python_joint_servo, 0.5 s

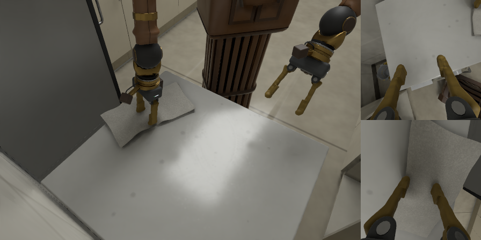R joints 131 21 -13 107 -39 -15 73, 429 -431 24, 9 -15 -99, -87 -50 0, 51. L joints 118 7 47 94 -89 -16 39, 541 -65 129, 38 -52 -77, -80 -60 1, 72. Torso joints 410. Camera 910 -394 595, -61 9 -79, 16 99 -2
right.servo_j([2.294, 0.373, -0.221, 1.873, -0.676, -0.261, 1.269])
right.gripper.move(0.051)
left.servo_j([2.061, 0.126, 0.814, 1.644, -1.555, -0.274, 0.680])
left.gripper.move(0.072)
torso.move(0.410)

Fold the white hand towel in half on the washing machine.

right.servo_j([2.318, 0.417, -0.281, 1.904, -0.687, -0.228, 1.244])
left.servo_j([2.061, 0.124, 0.814, 1.642, -1.555, -0.274, 0.680])
